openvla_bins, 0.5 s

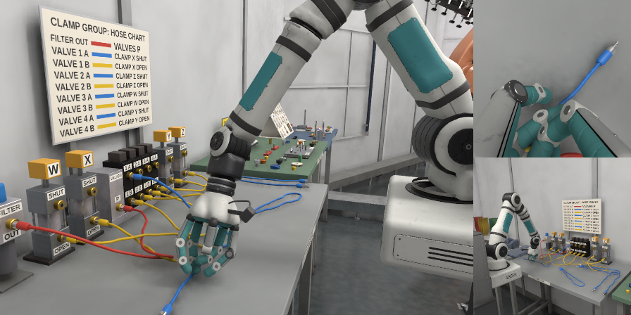R -68 217 697, -22 95 -21, -95 -16 26, 22, tips 0 -13 144, -20 6 93, 16 22 146, -10 13 146, 12 3 124. Base. Camera 393, 1 -98 -22

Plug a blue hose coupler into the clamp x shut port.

126 124 125 128 124 127 38 128 126 130 128 128 128 128 128 128 128 128 128 128 128 128 128 128 128
